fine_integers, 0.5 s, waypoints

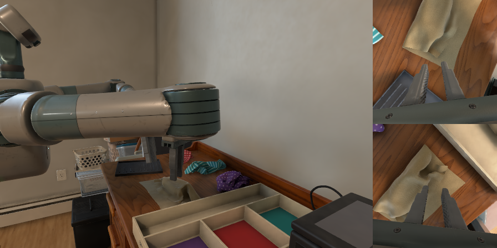R 514 -238 99, -3 -1 -100, -86 -51 3, 28. L 509 -22 90, 3 -34 -94, -86 -48 15, 28. Base. Camera 158 -876 423, 52 84 -18, 85 -52 2
51430,-23839,9874,27076,-15414,-347,2818,50865,-2234,8974,24654,-14121,2803,2767,0,0,0

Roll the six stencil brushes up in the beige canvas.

49051,-25382,10118,29651,-10396,44,2818,49128,-3345,8992,27836,-9841,1306,2767,-1,1,0
